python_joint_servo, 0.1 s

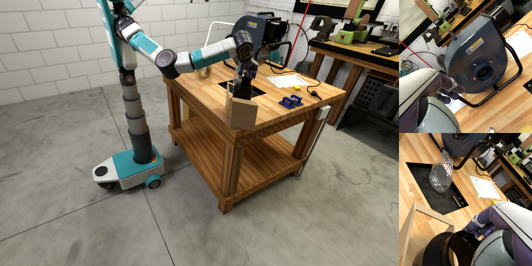R joints 27 72 6 64 89 -87 -50, 443 -630 1084, 0 0 -100, 89 45 0, 59, tips 15 10 123, 22 83 123, 4 86 123, -13 80 120, -28 79 107. L joints 123 13 -80 81 -97 98 -112, 520 -51 1370, 0 0 -100, -100 0 0, 93, tips 15 10 122, 21 -103 119, 4 -105 123, -13 -106 119, -28 -102 98. Torso joints 462. Camera -216 -1347 1487, 39 68 -62, 87 -49 1
right.servo_j([0.473, 1.265, 0.109, 1.121, 1.561, -1.525, -0.877])
right.gripper.move(0.059)
right.move_thumb(0.015, 0.010, 0.123)
right.move_index(0.022, 0.083, 0.123)
right.move_middle(0.004, 0.086, 0.123)
right.move_ring(-0.013, 0.080, 0.120)
right.move_little(-0.028, 0.079, 0.107)
left.servo_j([2.152, 0.223, -1.393, 1.419, -1.689, 1.709, -1.961])
left.gripper.move(0.093)
left.move_thumb(0.015, 0.010, 0.122)
left.move_index(0.021, -0.103, 0.119)
left.move_middle(0.004, -0.105, 0.123)
left.move_ring(-0.013, -0.106, 0.119)
left.move_little(-0.028, -0.102, 0.098)
torso.move(0.462)

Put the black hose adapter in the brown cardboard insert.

right.servo_j([0.378, 1.228, 0.154, 1.122, 1.552, -1.468, -0.912])
right.gripper.move(0.045)
right.move_thumb(0.017, 0.051, 0.110)
right.move_index(0.020, 0.056, 0.119)
right.move_middle(0.005, 0.071, 0.120)
right.move_ring(-0.012, 0.075, 0.119)
left.servo_j([2.150, 0.223, -1.394, 1.416, -1.690, 1.708, -1.964])
